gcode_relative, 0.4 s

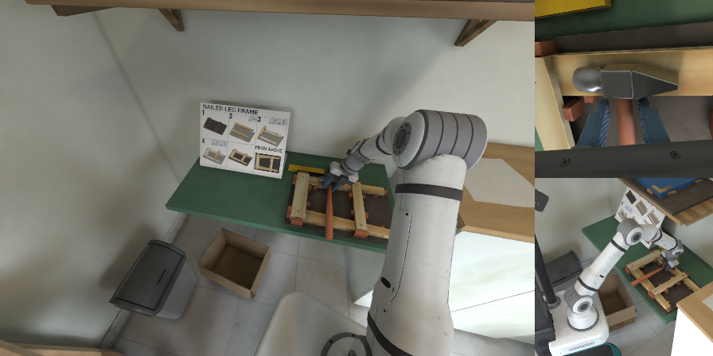R 603 222 861, -10 32 -94, 26 -91 -33, 31. Base. Head 29 47. Camera -7 189 1508, 60 33 -73, 49 -87 0

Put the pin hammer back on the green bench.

G91 G1 X-0.2 Y-0.6 Z3.2 A-14.3 B-4.1 C1.0 S31.4
